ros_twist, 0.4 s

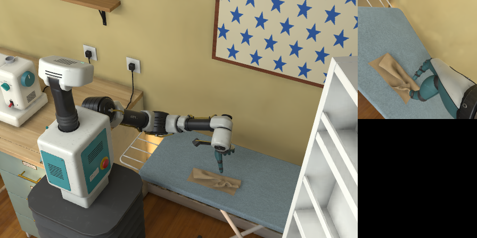R -388 -451 127, -16 13 -98, 29 -94 -17, 64, tips 13 13 124, 21 56 125, 4 128 120, -14 125 114, -32 114 96. Camera -783 784 1490, 33 -68 -65, -90 -44 1

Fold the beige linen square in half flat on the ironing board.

twist: {linear: {x: 0.109, y: -0.001, z: -0.104}, angular: {x: -0.08, y: -0.36, z: -0.21}}
gripper: {position: 0.064}
thumb: {thumb_x: 0.000, thumb_y: 0.000, thumb_z: 0.000}
index: {index_x: 0.000, index_y: 0.000, index_z: 0.000}
middle: {middle_x: 0.000, middle_y: 0.000, middle_z: 0.000}
ring: {ring_x: 0.000, ring_y: 0.000, ring_z: 0.000}
little: {little_x: 0.000, little_y: 0.000, little_z: 0.000}
